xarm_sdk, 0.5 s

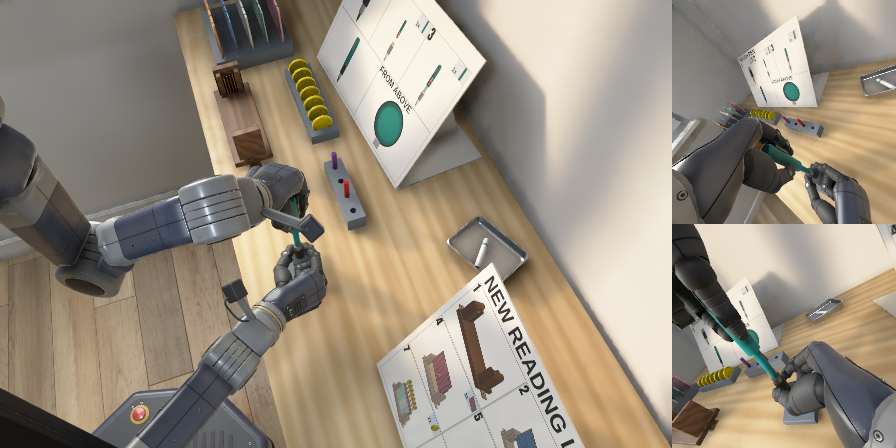R 403 271 848, -7 94 -34, 100 7 0, 2, tips 17 35 124, 16 59 126, 6 45 62, -10 43 56, -22 42 51. L 406 263 963, 2 7 -100, -40 -91 -7, 11, tips 15 -34 124, 24 -60 126, 6 -58 125, -10 -43 56, -22 -42 51. Base. Camera 484 -205 1666, -1 54 -84, 100 -7 -6
right.set_servo_cartesian([402.8, 271.2, 848.5, -179.8, -69.9, 94.0])
right.set_gripper_position(14)
right.move_thumb(16.8, 35.2, 124.0)
right.move_index(16.4, 58.5, 125.5)
right.move_middle(6.4, 45.0, 62.0)
right.move_ring(-9.7, 43.0, 56.1)
right.move_little(-21.6, 41.6, 51.2)
left.set_servo_cartesian([405.6, 263.3, 962.9, -175.8, 0.6, -23.8])
left.set_gripper_position(93)
left.move_thumb(15.2, -33.7, 123.6)
left.move_index(23.7, -60.2, 125.7)
left.move_middle(6.0, -58.3, 124.9)
left.move_ring(-9.9, -43.4, 55.6)
left.move_little(-21.8, -42.1, 50.8)
base.move(0.0, 0.0, 0.0)

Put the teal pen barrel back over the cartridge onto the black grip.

right.set_servo_cartesian([403.5, 268.8, 848.4, -179.4, -69.9, 93.6])
right.set_gripper_position(0)
right.move_thumb(19.8, 61.8, 112.1)
right.move_index(20.7, 32.0, 113.0)
right.move_middle(6.3, 45.1, 62.0)
right.move_ring(-10.2, 42.8, 55.4)
right.move_little(-21.7, 42.1, 50.7)
left.set_servo_cartesian([404.6, 264.0, 931.7, -175.3, -0.1, -23.8])
left.set_gripper_position(0)
left.move_thumb(14.2, -42.7, 121.6)
left.move_index(22.7, -54.2, 123.7)
left.move_middle(6.0, -54.3, 123.5)
left.move_ring(-10.1, -42.9, 55.8)
left.move_little(-21.4, -42.1, 50.8)
base.move(-0.1, 0.0, 0.0)
